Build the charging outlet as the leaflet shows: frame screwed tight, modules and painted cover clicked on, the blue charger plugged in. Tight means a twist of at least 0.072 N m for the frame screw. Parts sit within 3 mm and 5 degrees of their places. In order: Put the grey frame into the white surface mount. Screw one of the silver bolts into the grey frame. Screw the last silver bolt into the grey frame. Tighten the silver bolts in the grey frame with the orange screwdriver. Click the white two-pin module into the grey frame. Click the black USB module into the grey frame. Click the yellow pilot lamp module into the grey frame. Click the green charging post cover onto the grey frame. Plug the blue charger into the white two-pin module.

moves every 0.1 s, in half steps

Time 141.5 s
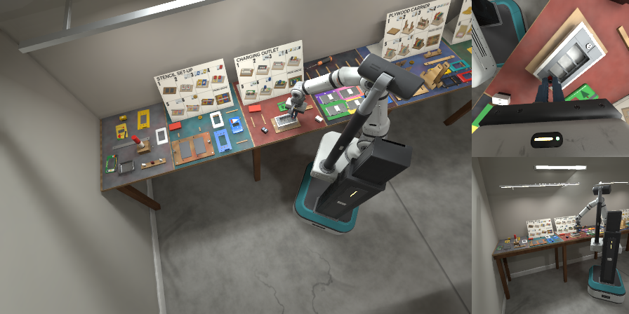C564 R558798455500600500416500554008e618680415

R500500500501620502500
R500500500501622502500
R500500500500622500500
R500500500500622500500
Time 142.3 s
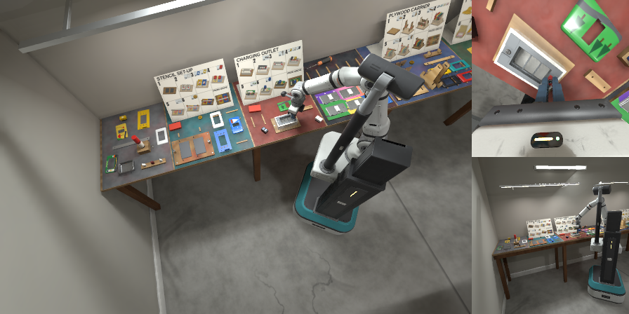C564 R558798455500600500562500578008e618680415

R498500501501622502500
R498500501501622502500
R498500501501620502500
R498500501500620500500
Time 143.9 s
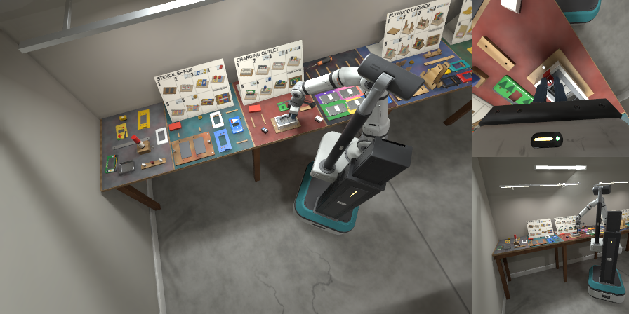C564 R558798455500600500464500407013e618680415

hold
hold
R500500500500454500500
R500500500500408500500
R500500500500380500500
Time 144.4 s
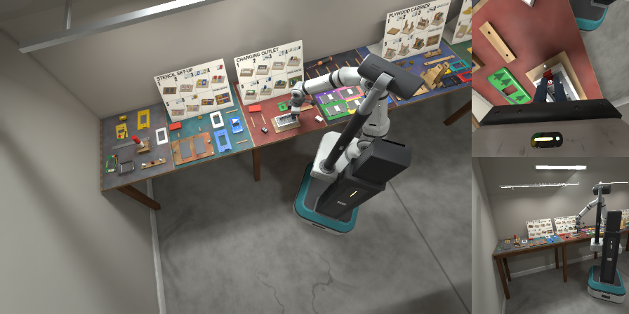C564 R558798455500600500492500400013e618680415

R500500500500380500500
R500500500500380500500
R500500500502380499500
R500500500502378499500
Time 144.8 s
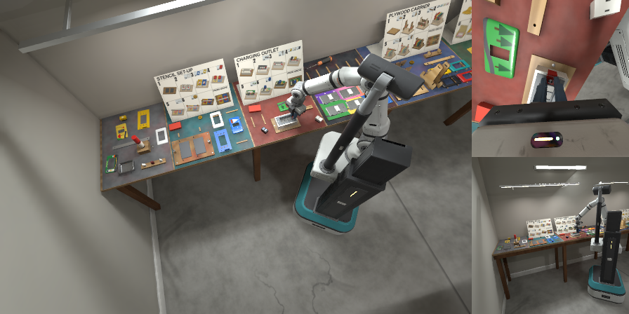C564 R558798455500600500569500427013e618680415

R500500500499378498500
R501500502499380498500
R501500502500380500500
R502500499500378500500
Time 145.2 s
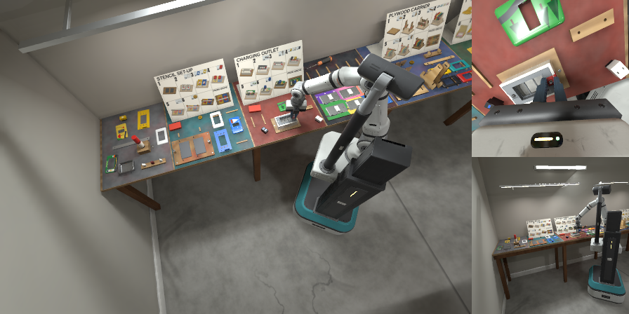C564 R558798455500600500600500502013e618680415

R500500500502378499500
R500500500502380499500
R500500500500380500500
R500500500499380498500
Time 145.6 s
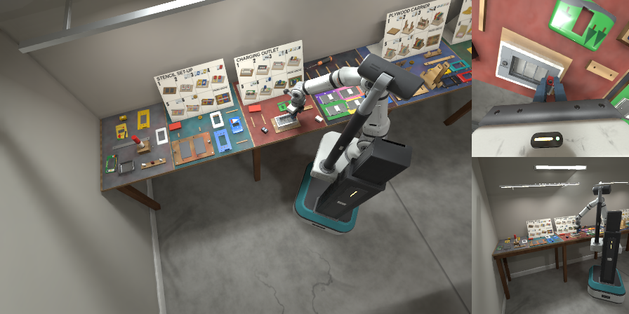C564 R558798455499600500565500576013e619680415

R500500500501380497500
R500500500502378499500
R502500499500378500500
R500500500500380500500
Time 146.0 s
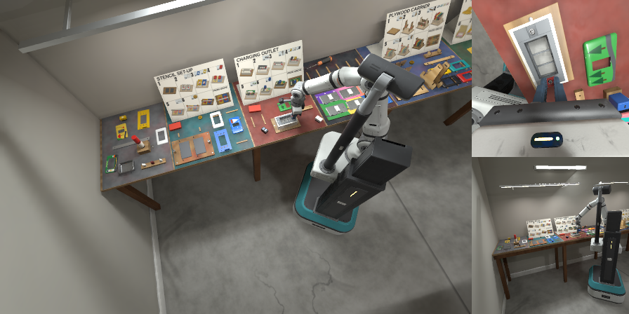C564 R558798455500600500487500599013e618680415

R500500500500380500500
R500500500502380499500
R501500502502378499500
R500500500502378499500
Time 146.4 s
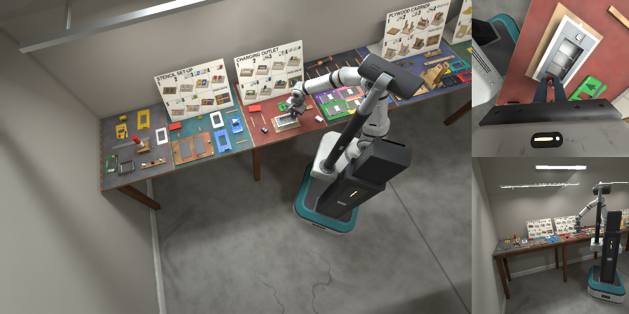C564 R558798455500600500418500557013e618680415

R500500500499380498500
R500500500499380498500
R500500500500380500500
R502500499500378500500
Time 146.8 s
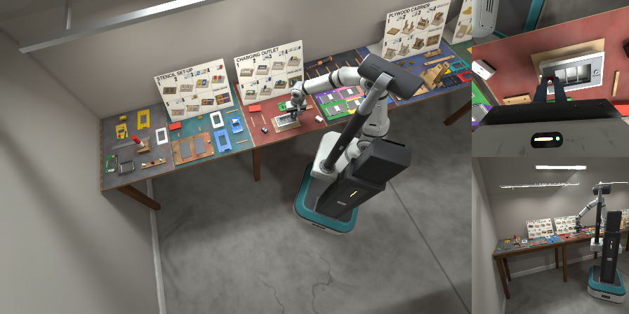C564 R558798455500600500403500477013e618680415

R502500499500386500500
R500500500500426500500
R500500500500470500500
hold
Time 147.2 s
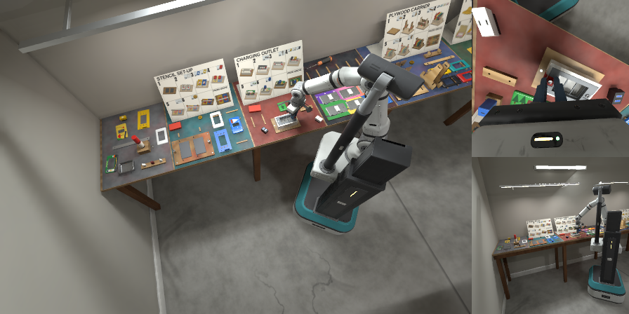C564 R558798455500600500428500430013e618680415

hold
R500500500500500500487
hold
hold
hold
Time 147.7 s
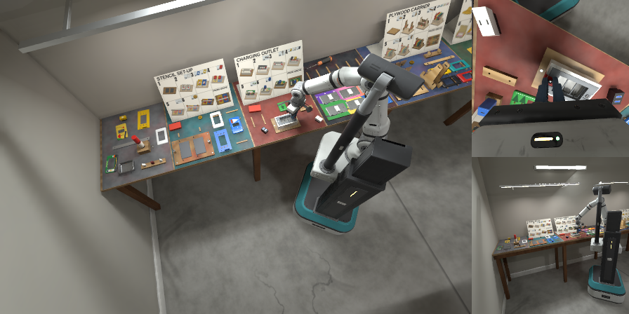C564 R558798455500600500429500430008e618680415

R500500500500508500500
R500500500500546500500
R500500500500590500500
R500500500500616500500
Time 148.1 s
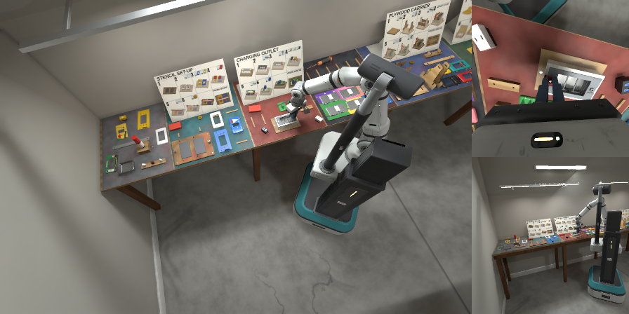C564 R558798455500600500411500454008e618680415

R500500500500620500500
R500500500500620500500
R500500500501620502500
R500500500501620502500
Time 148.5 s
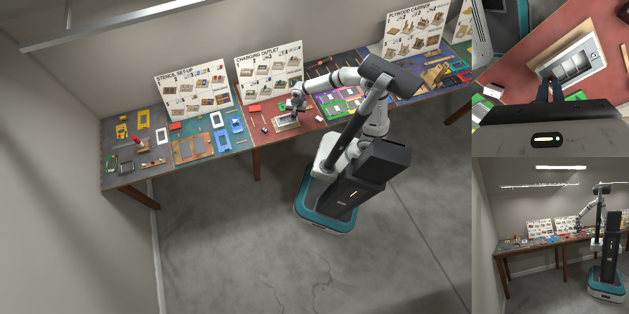C564 R558798455500600500406500535008e618680415

R500500500500620500500
R500500500500622500500
R500500500500622500500
R500500500501622502500
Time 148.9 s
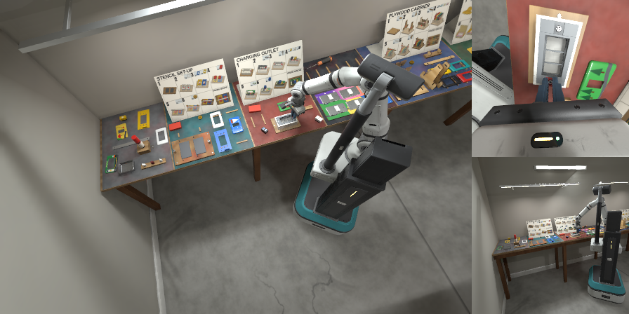C564 R558798455500600500463500593008e618680415

R500500500501622502500
R500500500498620501500
R500500500498620501500
R500500500500622500500
